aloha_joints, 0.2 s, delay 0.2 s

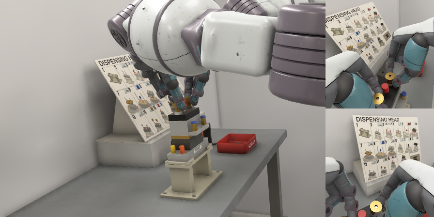R joints 142 4 -92 89 62 -92 129, 795 243 230, 26 31 -91, 80 -61 2, 6, tips 19 39 152, 24 77 154, 9 55 78. L joints -37 118 83 85 127 -66 -9, 787 318 231, -24 -33 -91, -80 60 0, 8, tips 21 -39 152, 23 -79 154, 9 -55 82. Torso joints 280. Camera 199 1113 404, 61 -77 -18, -79 -60 -11
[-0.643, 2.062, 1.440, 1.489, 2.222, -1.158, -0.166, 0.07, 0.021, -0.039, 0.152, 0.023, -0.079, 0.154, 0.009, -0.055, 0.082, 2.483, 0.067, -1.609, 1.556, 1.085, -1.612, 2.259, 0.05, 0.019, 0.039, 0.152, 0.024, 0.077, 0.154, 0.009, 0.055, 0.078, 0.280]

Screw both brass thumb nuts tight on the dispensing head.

[-0.602, 2.019, 1.403, 1.570, 2.139, -1.074, 0.003, 0.08, 0.021, -0.038, 0.153, 0.023, -0.080, 0.154, 0.009, -0.055, 0.082, 2.469, 0.106, -1.591, 1.580, 1.081, -1.526, 2.135, 0.07, 0.019, 0.038, 0.152, 0.024, 0.078, 0.154, 0.009, 0.055, 0.079, 0.280]
